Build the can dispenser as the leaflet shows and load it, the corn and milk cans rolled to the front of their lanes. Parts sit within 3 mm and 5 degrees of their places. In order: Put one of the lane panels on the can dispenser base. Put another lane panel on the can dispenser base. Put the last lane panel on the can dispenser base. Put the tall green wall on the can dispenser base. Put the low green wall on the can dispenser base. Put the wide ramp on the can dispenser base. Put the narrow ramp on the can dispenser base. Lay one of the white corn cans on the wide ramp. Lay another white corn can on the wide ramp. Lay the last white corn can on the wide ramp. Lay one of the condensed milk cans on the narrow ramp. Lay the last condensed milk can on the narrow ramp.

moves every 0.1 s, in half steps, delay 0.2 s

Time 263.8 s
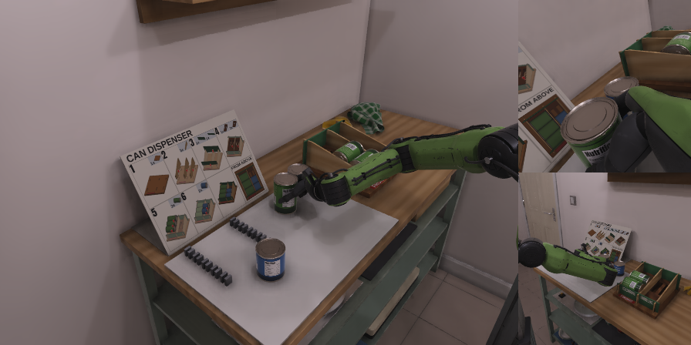C531 R516668499425561526533501594067t515506625i524587626m506588625r490540561e604639500

hold
Ri498477497m500476495r500501498
Rt503543491i498478497m500477495r500501498
Rt503542492i498479498
Rt503541493m500478496r500499500
Rt503541492r500496502
hold
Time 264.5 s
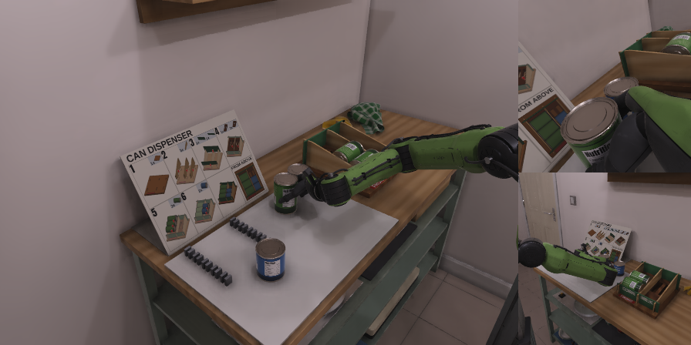C531 R517668499425561526533501594067t515505625i524587625m506588625r490539558e604639500

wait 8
R500494500e500494500
R500484500e500484500
R502472500e500472500
R502460498e500462500
R502448498e498456500
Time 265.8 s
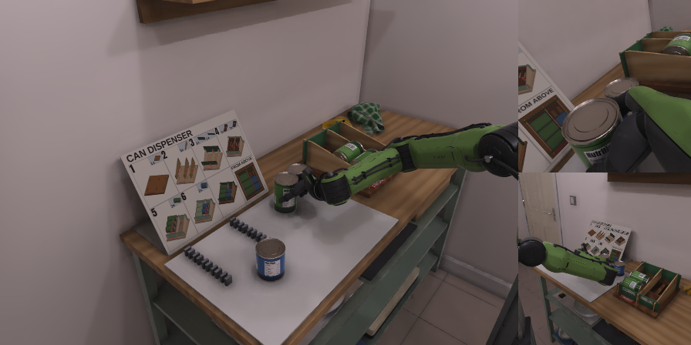C531 R516666499426562526533501594067t514506625i523587625m506588625r490538559e604636500

R502442498e496452501
R502440498e496450501
R502444500e498452500
R502450500e498454500
